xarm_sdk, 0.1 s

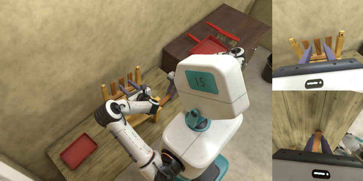R 388 -299 49, 2 33 -95, -100 3 -1, 29. L 525 -23 318, 92 -18 -34, -19 -98 0, 50. Base. Camera -40 453 1321, 40 -40 -82, -72 -70 -1
right.set_servo_cartesian([387.6, -298.8, 48.8, -179.1, 19.0, -91.3])
right.set_gripper_position(191)
left.set_servo_cartesian([525.4, -22.9, 318.2, -179.5, -70.1, -11.6])
left.set_gripper_position(330)
base.move(0.0, 0.0, 0.0)

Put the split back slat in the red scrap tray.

right.set_servo_cartesian([390.0, -301.8, 90.1, -175.1, 13.5, -85.7])
right.set_gripper_position(0)
left.set_servo_cartesian([541.6, -24.9, 314.2, -179.0, -70.1, -12.1])
